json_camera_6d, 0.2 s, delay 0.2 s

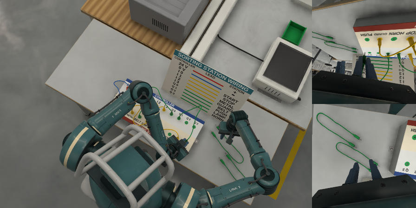R 350 167 1407, -5 51 86, -99 -13 3, 31. L 141 186 1372, 50 -17 85, -62 -75 22, 10. Base. Camera 1511, 1 -28 -96
{"right": {"position": [0.350, 0.167, 1.407], "rotation": [-0.128, 0.849, -0.512, -0.991, -0.133, 0.027], "gripper": 0.031}, "left": {"position": [0.141, 0.186, 1.372], "rotation": [-0.600, 0.638, 0.482, -0.623, -0.751, 0.219], "gripper": 0.010}, "base": [0.000, 0.000, 0.000]}

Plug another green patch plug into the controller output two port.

{"right": {"position": [0.357, 0.170, 1.406], "rotation": [-0.392, 0.740, -0.547, -0.909, -0.403, 0.106], "gripper": 0.031}, "left": {"position": [0.145, 0.192, 1.404], "rotation": [-0.600, 0.639, 0.481, -0.623, -0.751, 0.220], "gripper": 0.000}, "base": [0.000, 0.000, 0.000]}
